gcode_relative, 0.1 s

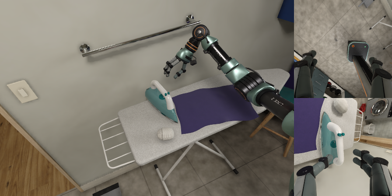R 580 -551 1096, 48 42 -77, 49 60 64, 50, tips 0 -34 146, 12 33 147, -12 33 147. L 314 325 1082, 0 0 -100, 0 -100 0, 126, tips 0 75 145, 12 -74 147, -12 -74 147. Camera 352 158 1635, 36 -64 -68, -92 -39 -11

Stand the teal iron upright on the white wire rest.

T1 G91 G1 X6.7 Y5.4 Z-15.1 A0.0 B0.0 C0.0 S50.0
